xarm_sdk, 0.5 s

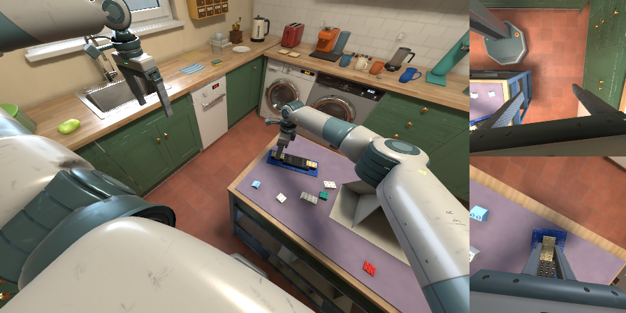R 682 115 911, -1 0 -100, 98 18 -1, 31. L 399 543 1205, 0 0 -100, 0 100 0, 128. Base. Camera 121 43 1530, 54 32 -78, 51 -86 0
right.set_servo_cartesian([681.6, 114.6, 910.8, -179.7, -0.1, 100.4])
right.set_gripper_position(204)
left.set_servo_cartesian([399.5, 543.3, 1204.7, -179.9, -0.1, -179.9])
left.set_gripper_position(850)
base.move(0.0, 0.0, 0.0)

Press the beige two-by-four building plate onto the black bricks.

right.set_servo_cartesian([681.5, 114.6, 908.6, -179.6, 0.1, 100.4])
right.set_gripper_position(5)
left.set_servo_cartesian([399.9, 543.4, 1204.1, -180.0, -0.1, -179.9])
base.move(-0.2, -0.2, 0.0)
